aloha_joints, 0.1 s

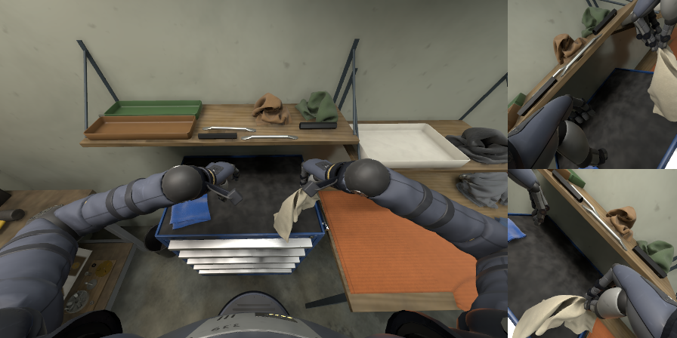R joints 42 55 -48 138 40 -80 50, 445 -162 1210, 10 4 -99, 95 30 10, 0, tips 14 37 126, 21 50 125, 4 51 126, -13 46 122, -28 49 110. L joints 51 41 -62 136 30 -86 58, 442 77 1203, 13 -5 -99, -93 35 -14, 63, tips 15 -8 124, 21 -86 125, 4 -86 125, -12 -86 121, -27 -88 109. Torso joints 940. Base. Head 0 49. Camera 129 -1 1649, 66 0 -75, 0 -100 0
[0.887, 0.723, -1.088, 2.380, 0.526, -1.506, 1.006, 0.66, 0.015, -0.008, 0.124, 0.021, -0.086, 0.125, 0.004, -0.086, 0.125, -0.012, -0.086, 0.121, -0.027, -0.088, 0.109, 0.740, 0.965, -0.837, 2.413, 0.694, -1.403, 0.877, 0.00, 0.014, 0.037, 0.126, 0.021, 0.050, 0.125, 0.004, 0.051, 0.126, -0.013, 0.046, 0.122, -0.028, 0.049, 0.110, 0.940, 0.000, 0.000, 0.000, 0.001, 0.849]

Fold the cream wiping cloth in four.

[0.855, 0.828, -1.061, 2.408, 0.556, -1.357, 0.928, 0.66, 0.015, -0.008, 0.124, 0.021, -0.086, 0.125, 0.004, -0.086, 0.125, -0.012, -0.085, 0.121, -0.027, -0.088, 0.109, 0.760, 0.959, -0.829, 2.414, 0.715, -1.410, 0.863, 0.00, 0.018, 0.065, 0.115, 0.020, 0.037, 0.120, 0.005, 0.043, 0.123, -0.013, 0.046, 0.122, -0.028, 0.050, 0.110, 0.940, 0.000, 0.000, 0.000, 0.001, 0.848]
